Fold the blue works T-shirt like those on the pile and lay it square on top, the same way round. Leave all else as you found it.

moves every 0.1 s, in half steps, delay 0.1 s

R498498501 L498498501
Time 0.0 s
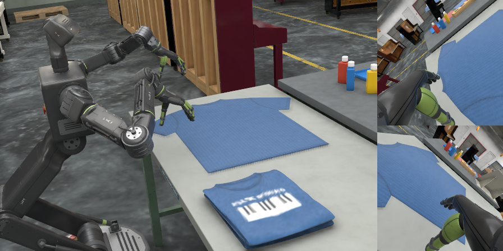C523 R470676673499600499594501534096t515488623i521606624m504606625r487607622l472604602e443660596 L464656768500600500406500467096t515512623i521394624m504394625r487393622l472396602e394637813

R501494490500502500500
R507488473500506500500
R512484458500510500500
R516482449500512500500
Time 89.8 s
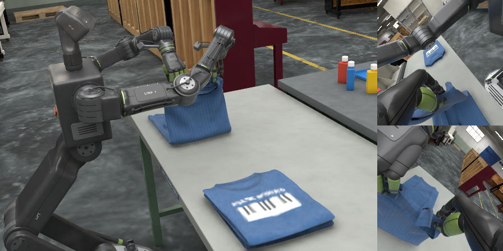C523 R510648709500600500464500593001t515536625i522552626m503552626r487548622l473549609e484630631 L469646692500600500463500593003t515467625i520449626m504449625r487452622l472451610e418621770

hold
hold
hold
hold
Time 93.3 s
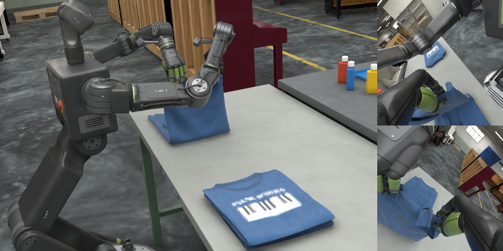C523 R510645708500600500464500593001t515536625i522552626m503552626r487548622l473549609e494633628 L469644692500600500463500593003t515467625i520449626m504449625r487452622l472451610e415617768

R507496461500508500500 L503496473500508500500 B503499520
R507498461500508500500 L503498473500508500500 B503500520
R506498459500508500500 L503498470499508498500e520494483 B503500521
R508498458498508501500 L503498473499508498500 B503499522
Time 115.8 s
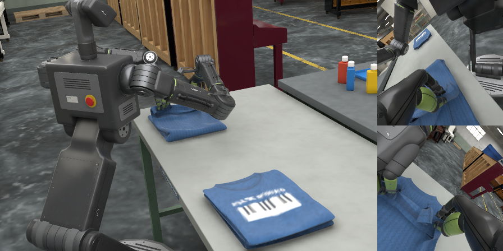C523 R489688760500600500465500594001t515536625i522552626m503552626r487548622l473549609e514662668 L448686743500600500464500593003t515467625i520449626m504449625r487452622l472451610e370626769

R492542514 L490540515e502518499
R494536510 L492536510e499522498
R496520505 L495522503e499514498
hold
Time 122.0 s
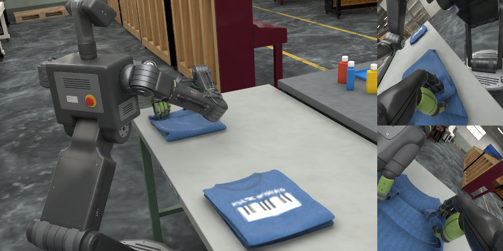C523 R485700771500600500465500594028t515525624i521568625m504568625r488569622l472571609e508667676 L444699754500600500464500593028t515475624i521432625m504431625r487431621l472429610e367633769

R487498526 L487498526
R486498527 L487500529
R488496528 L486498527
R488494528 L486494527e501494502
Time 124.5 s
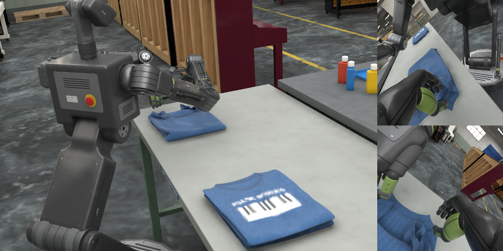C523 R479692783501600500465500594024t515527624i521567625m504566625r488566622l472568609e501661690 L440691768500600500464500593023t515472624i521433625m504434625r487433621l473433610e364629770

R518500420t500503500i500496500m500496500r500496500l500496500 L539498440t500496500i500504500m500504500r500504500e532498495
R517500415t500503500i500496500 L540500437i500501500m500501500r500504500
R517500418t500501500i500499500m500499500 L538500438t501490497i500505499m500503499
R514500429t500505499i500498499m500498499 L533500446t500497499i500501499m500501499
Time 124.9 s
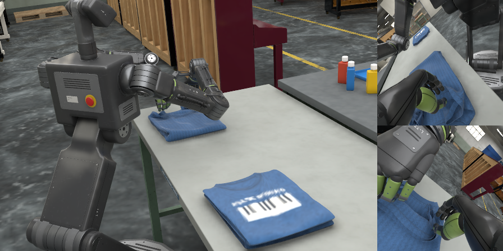C523 R483692766500600501465499594015t515531624i521562625m504561625r488561622l472563609e509665676 L448691755500600500464500593015t515468624i521437625m504438625r487438621l473436609e370628769

R510504443t500502500i500499500m500500499 L526502457t501493498i500504499m500503499
R506516464t500504499i500498499m500499499 L515516470t500503501i500499500m500499500
R504530479t501507498i500496499m500498500 L505530481t500498499i500501500m500501500e516514495
R502534492t501510497i500494499m500497500 L501534490t500494498i500503499m500502499e511514496
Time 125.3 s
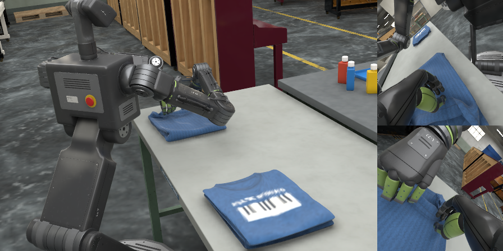C523 R486695755500600501465500594011t515534623i521560624m504560624r488561622l472563609e513666663 L453694747500600500464500593008t516463623i521440624m504440624r487439621l473436609e375630767

R500530496t501507498r500495500l500496500 L498528497m500502499
R499516498t499494502i500504501m500503500r500501500l501500500 L497516499t500496499m500501500
Rm500503501r500501500l500501500 L497504499t499509503i500497502m500497502
Rm500503501
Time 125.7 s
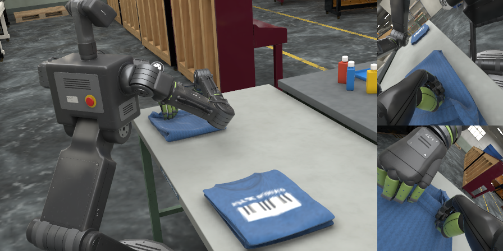C523 R487701754500600500465500594005t516538623i521558624m504559624r488560622l473562609e513668661 L454699746500600500464500593000t516457621i521443623m504442624r487439621l473436609e376633767

Lm500498501
hold
R497498499
R496498500
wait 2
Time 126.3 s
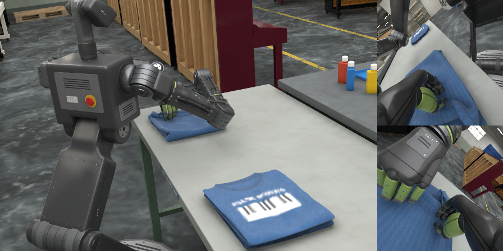C523 R486701754500600500465500594012t515533624i521561625m504561625r488561622l472563609e513668661 L454699746500600500464500593012t515466624i521439625m504439625r487439621l473436609e376633767

hold
R496500505 L495500503
R494502513 L492502510
R492502518 L487502517
R491500524 L484500521
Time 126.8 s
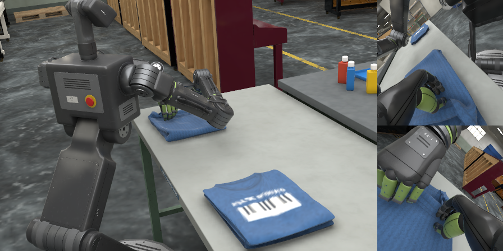C523 R486701756500600500465500594012t515533624i521561625m504561625r488561622l472563609e512669662 L453699747500600500464500593012t515467624i521439625m504439626r487439621l473436609e376633767

R491498528 L482500525
R492498533i500500501 L481500527
R492498533 L481498530
R490498534 L481498530
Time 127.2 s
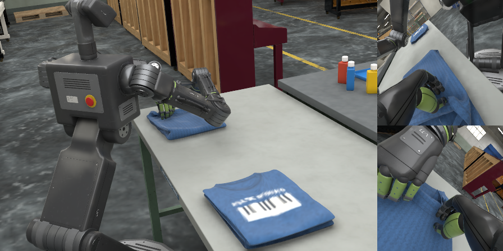C523 R484701763500600500465500594013t515533624i521561625m504561625r488561622l472563609e510669668 L450700753500600500464500593012t515466624i521439625m504439626r487439621l473436609e373634768

R490498534 L480498528
R491500536t500500501 L481500530
R491500536 L481500530e497496502
R490500534 L481500530t500501500
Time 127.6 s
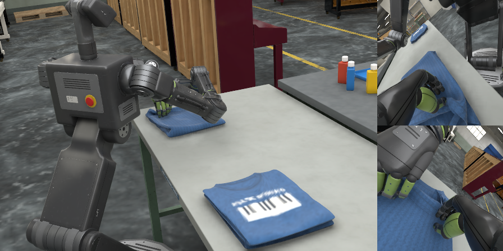C523 R482702771500600500465500594013t515533625i521560626m504560625r488561622l472563609e507668676 L446700760500600500464500593012t515466624i521439625m504439626r487439621l473436609e370634768

R492500533 L481500530
R492502533 L480502528
R492500533i501501500 L481500527t501502501
R492498533t500500499 L481498527
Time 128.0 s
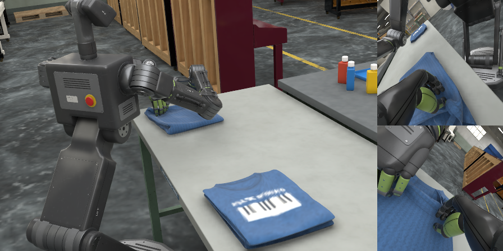C523 R481702779500600500465500594013t515533625i521560626m504560625r488561622l472563609e503667683 L442700767500600500464500593012t514467624i521439625m504439625r487439621l473436609e368634769

R492496533 L483496526
R491492528i500502500 L484492524
R493484523m500501500 L486484520
R494476517 L489474516t501500500
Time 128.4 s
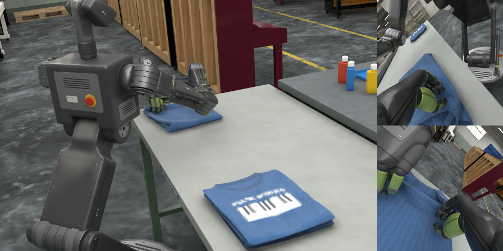C523 R479701786500600500465500594013t515532624i522561625m504561625r488561622l472563609e499665690 L438699773500600500464500593014t515468625i521439625m504439625r487439621l473436609e367634769

R495466515i499500500 L491466512
R496462509 L493464509t500499500e502478503
R498474504i500499500 L497476502
Ri500499500
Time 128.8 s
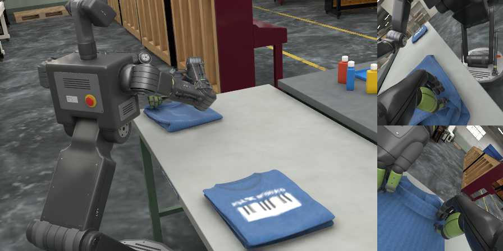C523 R478695789500600500465500594014t515533624i521562625m504561625r488561622l472563609e498661694 L437693776500600500464500593013t515468625i521439625m504439625r487439621l473436609e365631770

Rm500499500 L499498498
R499498498
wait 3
R500498496 L500498496
hold
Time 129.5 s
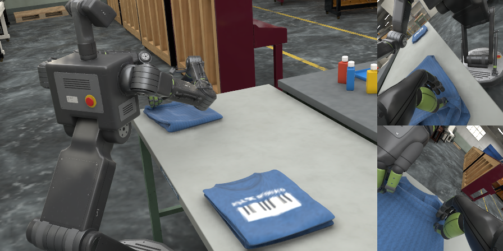C523 R478694789500600500465500594013t515533624i521561625m504560625r488561622l472563609e498661694 L437693776500600500464500593013t515467625i521439625m504439625r487439621l473436609e365630770

hold
hold
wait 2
R504498484t500488500i500512500m500513500r500512500l500512500 L511498498
R508498467t500481500i500519500m500520500r500520500l500516500 L522498498500498500500
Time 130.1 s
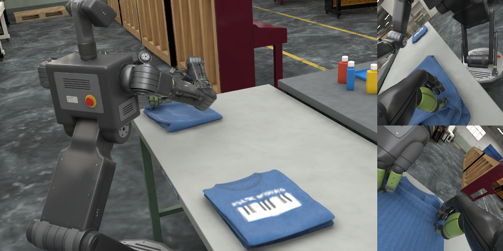C523 R479694788500600500465500594013t515532624i521561625m504561625r488561622l472564609e498661694 L437693776500600500464500593013t515467625i521439625m504439625r487439621l473436609e365630770

R512498453i500517500r500517500l501515500 L531498498
R512498446t500490500l501510499 L536498498500498500500
R514498445 L540498497500496500500
R512498446e527504456 L540500497
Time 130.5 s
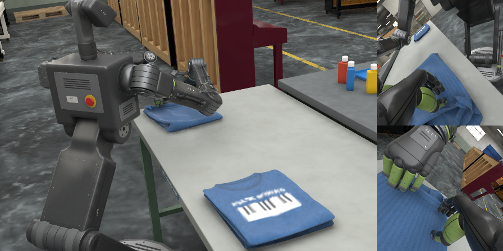C523 R481694778500600500465500594051t515514624i521580626m504580625r488580622l473582609e503664686 L444693776500600500462500593013t515467625i521439625m504439625r487439621l473436609e372631768

R509498453 L538500498502498499500
R508502463 L537498499502496499500
R504506479 L531498501
R499512491 L523500500
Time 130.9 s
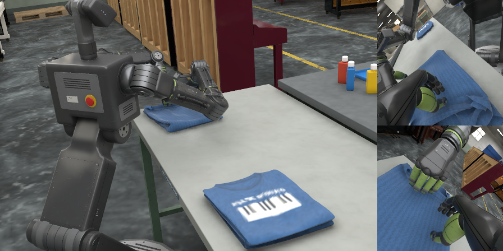C523 R484695769500600500465500594052t515513624i521580625m504580625r488580622l473583609e508665676 L453693776500600500460500592013t515467625i521439625m504439625r487439621l473436609e382632765

R498516497 L512506497
R501520497 L502510496
R500520496 L499512498
R498516497 L499512498
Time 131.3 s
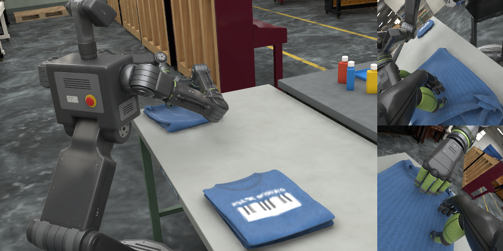C523 R484699768500600500465500594052t515513624i521580625m504580625r488580622l473583609e508667675 L456695776500600500460500592013t515467625i521439625m504439625r487439621l473436609e387633762

L498506497
R497500499 L498500497
hold
L497498499
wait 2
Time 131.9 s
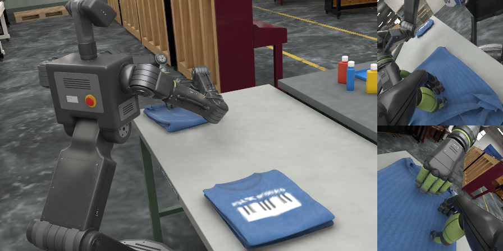C523 R484701768500600500465500594052t515513624i521580625m504580625r488580622l473583609e508668674 L457697776500600500460500592013t515467625i521439625m504439625r487439621l473436609e388635762

hold
hold
hold
R497498499 L495496499
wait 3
R497500499
R497502499
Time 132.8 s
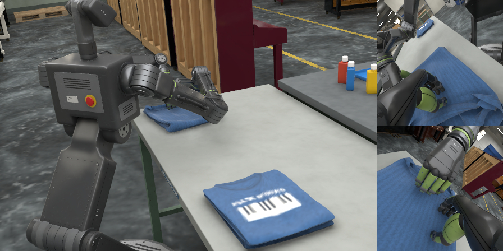C523 R484701768500600500465500594052t515513624i521580625m504580625r488580622l473583609e508668674 L456696776500600500460500592013t515467625i521439625m504439625r487439621l473436609e388635762

R497504499
R497506499
R499506498i500501500
R499506498
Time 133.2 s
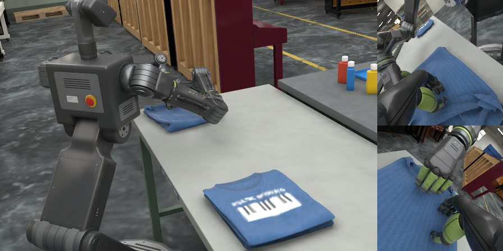C523 R484702768500600500465500594052t515513624i521580625m504580625r488580622l473583609e508668674 L456696776500600500460500592013t515467625i521439625m504439625r487439621l473436609e388635762

hold
R496504498
hold
R497506499
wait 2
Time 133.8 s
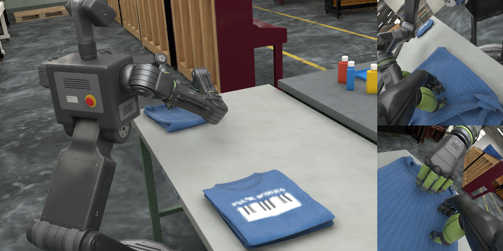C523 R484702768500600500465500594052t515513624i521580625m504580625r488580622l473583609e507668674 L456696775500600500460500592013t515467625i521439625m504439625r487439621l473436609e388635762

Rt501501500i501502500
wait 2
L497506499
Ri500502500 L496514500
Rt500501500 L496514505
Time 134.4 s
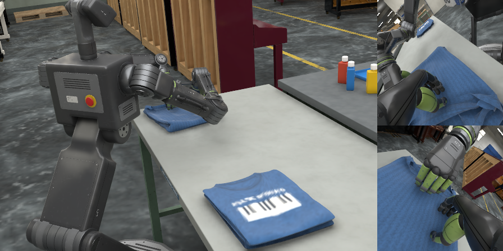C523 R484702768500600500465500594052t515513624i521580625m504580625r488580622l473583609e507668674 L456698776500600500460500592013t515467625i521439625m504439625r487439621l473436609e388635761

L493508509
L492502514
Rt500502500i500502500m499501500 L489500521
L486500524
